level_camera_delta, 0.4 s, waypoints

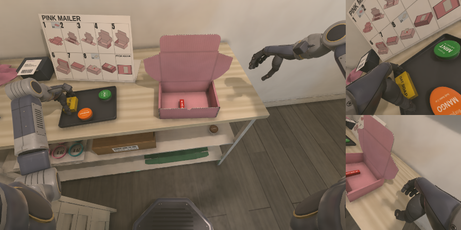R 336 414 492, -21 98 -1, -45 -9 89, 51, tips 15 14 124, 21 80 125, 4 80 125, -13 81 122, -28 83 109. L -473 571 456, 0 100 0, 23 0 -97, 93, tips 15 7 125, 24 -101 125, 7 -101 125, -10 -40 66, -21 -39 60. Base. Head 0 55. Camera 593, 0 82 57, 100 0 0

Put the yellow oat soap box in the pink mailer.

R500500500500500500501t500500500i499500500m500499500r500500500l499501500 L500500500500500500491t500496500i500506500m500505500r500500500l500500500 B500500500
